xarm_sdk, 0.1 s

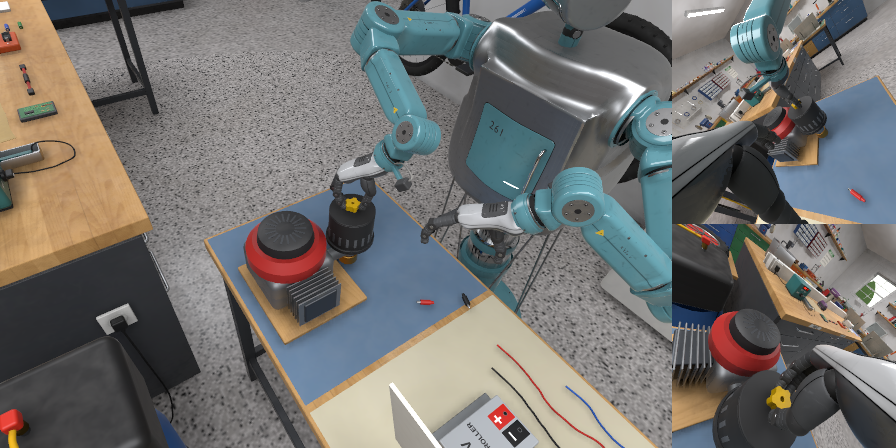R 532 -80 204, 0 0 -100, 61 -79 0, 24, tips 11 26 124, 21 64 125, 4 67 125. L 461 162 253, 6 -8 -99, -60 80 -10, 96, tips 15 21 118, 21 -115 119, 4 -116 120. Base. Camera 965 437 846, -42 -55 -72, -82 57 4
right.set_servo_cartesian([532.4, -79.7, 204.4, -179.8, -0.1, 37.5])
right.set_gripper_position(216)
right.move_thumb(10.6, 26.3, 124.1)
right.move_index(21.4, 64.5, 125.3)
right.move_middle(3.7, 67.0, 125.4)
left.set_servo_cartesian([461.1, 161.9, 252.5, -174.0, 0.0, -143.3])
left.set_gripper_position(850)
left.move_thumb(14.9, 20.7, 118.2)
left.move_index(21.3, -115.0, 119.1)
left.move_middle(3.7, -115.6, 120.2)
base.move(0.0, 0.0, 0.0)

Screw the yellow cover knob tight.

right.set_servo_cartesian([530.3, -82.3, 204.4, -180.2, 0.3, 16.5])
right.set_gripper_position(79)
right.move_thumb(20.6, 59.3, 111.1)
right.move_index(20.4, 45.0, 117.7)
right.move_middle(4.2, 55.7, 121.3)
left.set_servo_cartesian([460.8, 161.2, 252.9, -173.9, 0.0, -143.3])
left.move_thumb(14.9, 20.1, 118.3)
left.move_index(21.4, -114.6, 118.4)
left.move_middle(3.8, -115.6, 120.2)
base.move(-0.1, 0.0, 0.0)
